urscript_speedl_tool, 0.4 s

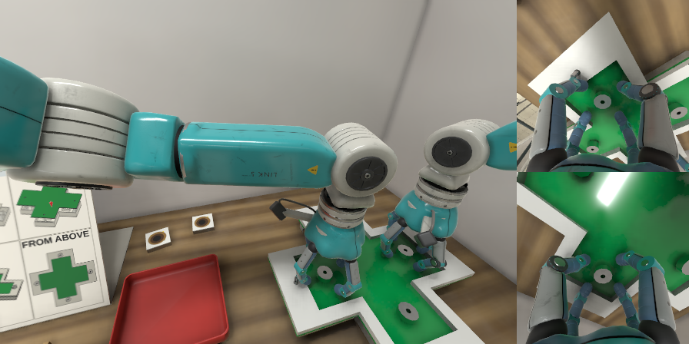R 279 338 270, -1 100 0, -13 0 99, 51, tips 0 -32 123, 33 0 123, 0 33 123, -32 0 122. L 113 331 225, 1 100 1, -42 0 91, 55, tips 0 35 123, 36 0 123, 0 -34 123, -35 0 123. Base. Head 22 31. Camera 398, 0 52 85, 100 0 0

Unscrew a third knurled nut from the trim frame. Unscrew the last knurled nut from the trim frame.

speedl(in_tool([-0.012, -0.003, -0.046, 0.01, 0.08, 0.21]), a=5) # right
rq_move(143) # right
set_thumb([0.000, 0.000, 0.000]) # right
set_index([0.000, 0.000, 0.000]) # right
set_middle([0.000, 0.000, 0.000]) # right
set_ring([0.005, 0.000, 0.000]) # right
speedl(in_tool([0.024, 0.012, -0.059, -0.02, -0.17, 1.51]), a=5) # left
rq_move(143) # left
set_thumb([0.000, 0.000, 0.000]) # left
set_index([-0.015, 0.000, -0.003]) # left
set_middle([0.000, 0.000, 0.000]) # left
set_ring([0.000, 0.000, 0.000]) # left
set_base([0.000, 0.000, 0.000])
set_head([0.00, 0.00])
